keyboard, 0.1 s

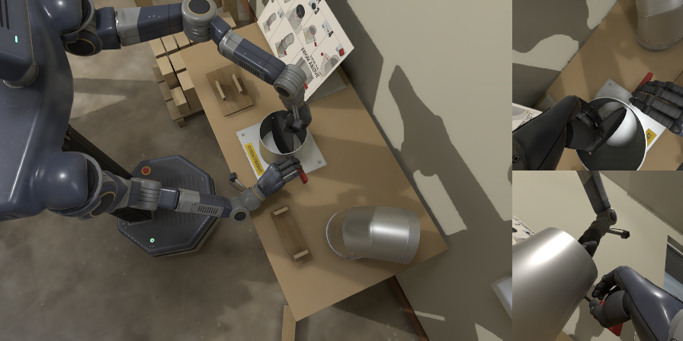R 101 1074 361, 83 26 49, 16 -96 24, 6, tips 18 39 120, 20 59 123, 5 63 124, -12 62 120, -28 64 109. L 80 1023 460, -46 88 -11, -88 -47 -10, 0, tips 15 -43 124, 21 -60 123, 3 -55 125, -12 -54 121, -27 -57 109. Base. Camera 1967, -2 95 30, 100 2 0

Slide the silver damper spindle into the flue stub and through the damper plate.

R> x6
